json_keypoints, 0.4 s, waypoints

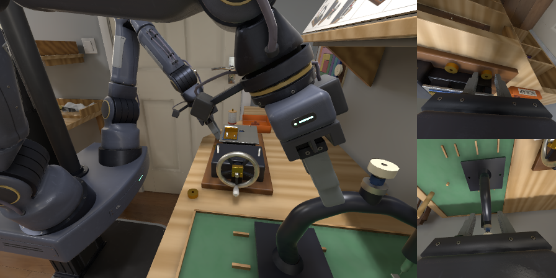R 619 -244 189, 50 0 -87, 0 100 -1, 50. L 444 183 46, 49 10 -87, -20 98 0, 38. Base. Camera 515 -451 335, -15 89 -44, 99 16 -1
{"right": {"points": [559.7, -243.5, 292.9, 619.4, -279.0, 189.0, 619.2, -209.0, 188.6]}, "left": {"points": [385.7, 171.2, 150.4, 438.6, 211.7, 46.5, 450.0, 154.9, 46.2]}, "base": [0.0, 0.0, 0.000]}

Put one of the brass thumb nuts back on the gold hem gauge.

{"right": {"points": [559.6, -243.5, 292.9, 619.4, -279.0, 189.0, 619.2, -209.0, 188.6]}, "left": {"points": [390.4, 173.1, 141.1, 443.4, 213.5, 37.2, 454.8, 156.7, 37.0]}, "base": [-0.1, 0.0, 0.000]}
